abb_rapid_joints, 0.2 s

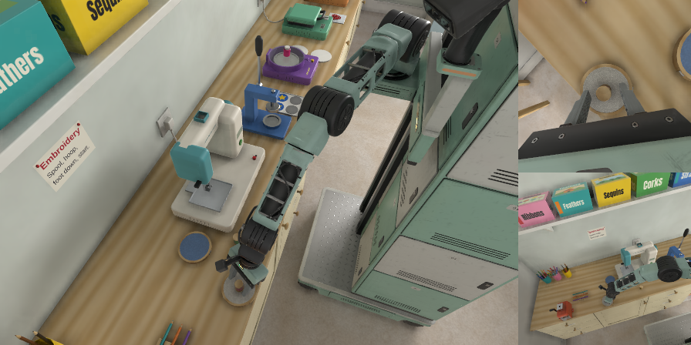R joints -68 87 9 43 -23 32 25, 468 579 44, 17 29 -94, 86 -50 0, 52. Torso joints 780. Camera 313 839 966, 20 -57 -80, -94 -34 0
MoveAbsJ [-68.4,87.3,9.2,42.8,-22.8,32.0,24.9], vmax, fine, tool0;
g_MoveTo 51.9;
Set_torso [780.0];

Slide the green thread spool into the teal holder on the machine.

MoveAbsJ [-68.4,87.2,9.3,42.8,-22.8,32.0,24.9], vmax, fine, tool0;
